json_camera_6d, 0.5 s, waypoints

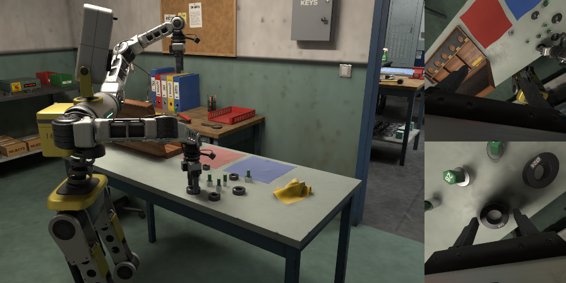R -81 188 1564, 1 95 30, 32 28 -90, 74. L -153 -342 1762, 1 95 30, -3 30 -95, 110. Base. Camera 680, -1 -95 -30
{"right": {"position": [-0.081, 0.188, 1.564], "rotation": [0.947, -0.106, 0.302, 0.320, 0.283, -0.904], "gripper": 0.074}, "left": {"position": [-0.153, -0.342, 1.762], "rotation": [1.000, -0.005, -0.029, -0.026, 0.304, -0.952], "gripper": 0.110}, "base": [0.000, 0.000, 0.000]}

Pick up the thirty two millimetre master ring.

{"right": {"position": [-0.081, 0.191, 1.566], "rotation": [0.947, -0.108, 0.302, 0.320, 0.284, -0.904], "gripper": 0.062}, "left": {"position": [-0.153, -0.342, 1.762], "rotation": [1.000, -0.005, -0.029, -0.026, 0.304, -0.952], "gripper": 0.110}, "base": [0.000, 0.000, 0.000]}
